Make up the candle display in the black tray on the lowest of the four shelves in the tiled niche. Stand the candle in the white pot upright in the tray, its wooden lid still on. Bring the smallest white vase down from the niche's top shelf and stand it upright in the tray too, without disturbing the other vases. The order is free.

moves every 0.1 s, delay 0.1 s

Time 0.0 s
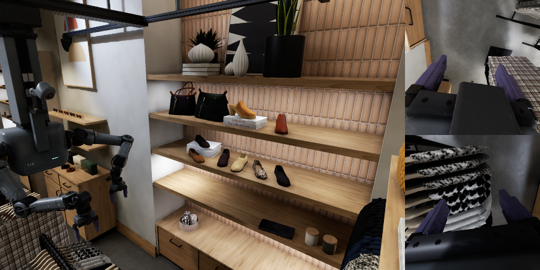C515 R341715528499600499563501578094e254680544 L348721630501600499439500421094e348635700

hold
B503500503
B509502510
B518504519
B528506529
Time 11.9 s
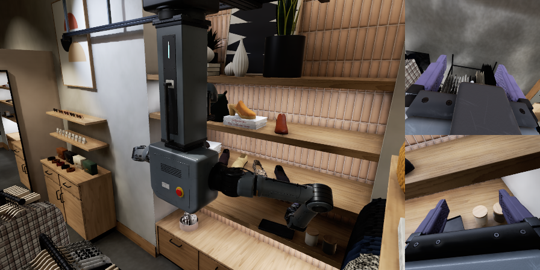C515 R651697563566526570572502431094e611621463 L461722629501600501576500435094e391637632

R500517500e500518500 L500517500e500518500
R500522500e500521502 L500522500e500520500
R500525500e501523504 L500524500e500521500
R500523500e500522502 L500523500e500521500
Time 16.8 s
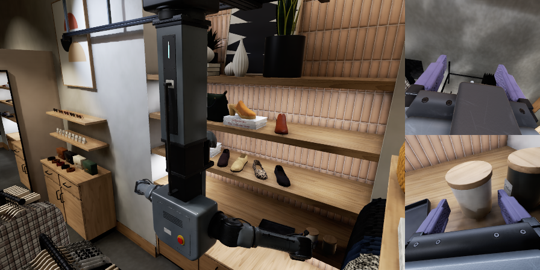C515 R674768587569526567569502428090e611697486 L461783629501600501576500435094e391697632

R508502508
R510503509
R511504510500501500500
R511505510
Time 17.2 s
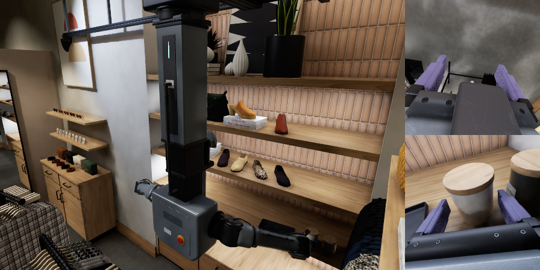C515 R678769591569526567569502428090e610699491 L461783629501600501576500435094e391697632

R510504510
R510503509
R509503508
R506502505
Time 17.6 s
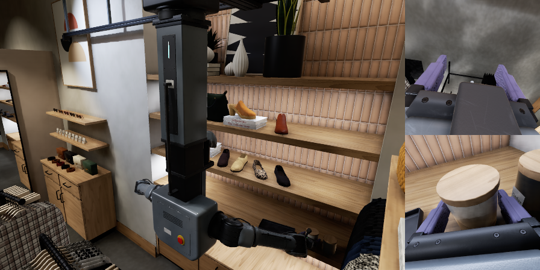C515 R683771595570526567569502427090e608702497 L461783629501600501576500435094e391697632

R503501502
hold
R500500500
R500500501499500500460
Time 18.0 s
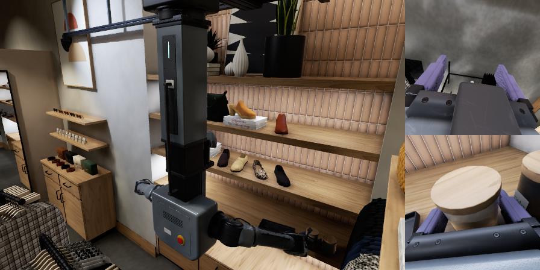C515 R684771596570526567569502427090e607702498 L461783629501600501576500435094e391697632

R500499500499500500460
R500499500500500500460
hold
R500501500500500500460
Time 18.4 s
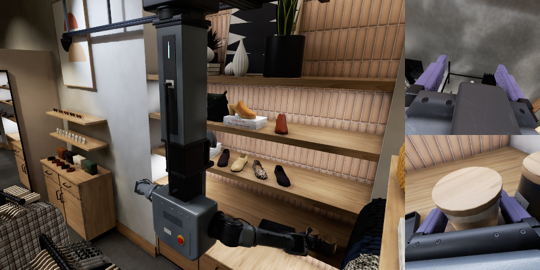C515 R684771596570526567569502427080e608702498 L461783629501600501576500435094e391697632

R499501500500500500490
R499501500500500500490
R499501500500500500490
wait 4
R499496500
R499490500
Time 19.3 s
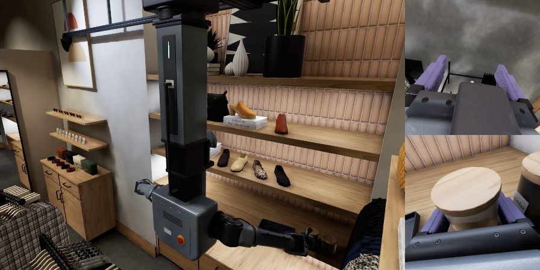C515 R684771596570526567569502427080e608702497 L461783629501600501576500435094e391697632

R500482501
R501477502
R498477505500499500500
R493480506500498500500
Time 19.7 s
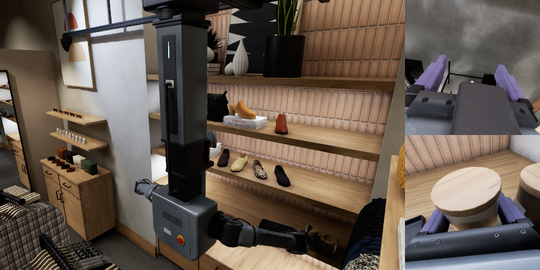C515 R683764597570526567569502427080e610697494 L461783629501600501576500435094e391697632

R489483509
R487487511501499500500e502491501
R484491513500498500500e502493504
R483494514e500495503
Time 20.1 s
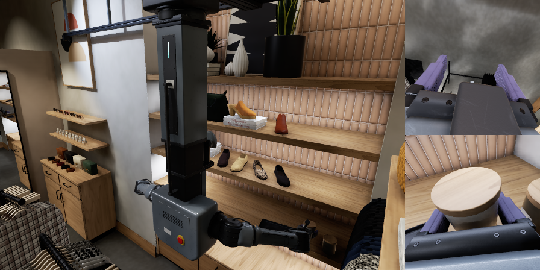C515 R678758601568526568570502429080e611693494 L461783629501600501576500435094e391697632

R483497513500498500500e500499505
R482497513
R482498513500499500500
R483498513500498500500
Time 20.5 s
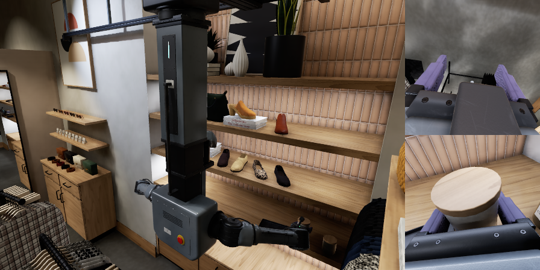C515 R670757606567526570572502431080e611692496 L461783629501600501576500435094e391697632

R483500513
R483500513501499500500
R482500513501499500500
R483500513500498500500
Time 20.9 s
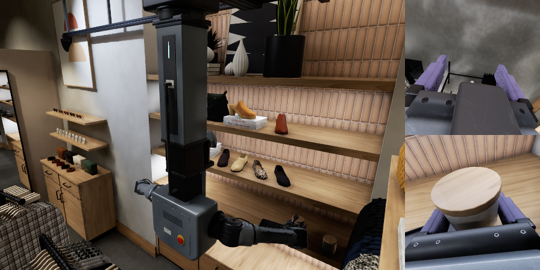C515 R662757612565526571573502432080e610693499 L461783629501600501576500435094e391697632

R483501513
R483502513500498500500
R483504514
R484505512500498500500
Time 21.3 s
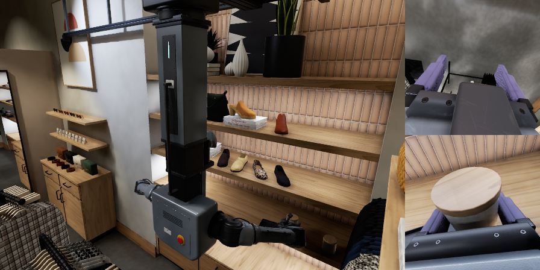C515 R654758618563526573575502434080e609695503 L461783629501600501576500435094e391697632

R486508511
R488511509500498500500e496505512
R493512506
R497510502
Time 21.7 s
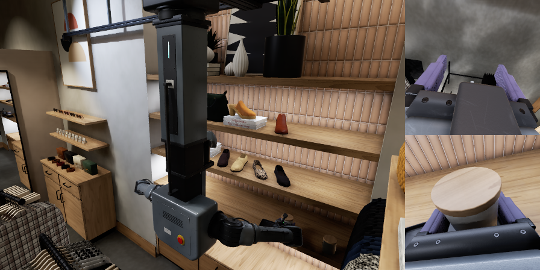C515 R648762622561526575577502436080e607697507 L461783629501600501576500435094e391697632

R500506500
hold
hold
hold
